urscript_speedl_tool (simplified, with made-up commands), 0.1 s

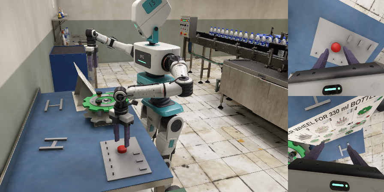R -387 441 1684, 0 100 0, 15 0 99, 98. L -106 636 968, 0 100 1, 73 1 -68, 62. Base. Camera 699, 0 37 93, 100 -1 0

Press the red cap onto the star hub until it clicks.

right: speedl(in_tool([0.000, 0.000, 0.000, 0.00, 0.00, 0.00]), a=5)
right: rq_move(59)
left: speedl(in_tool([0.000, 0.000, 0.000, 0.00, 0.00, 0.00]), a=5)
left: rq_move(131)
set_base([0.000, 0.000, 0.00])
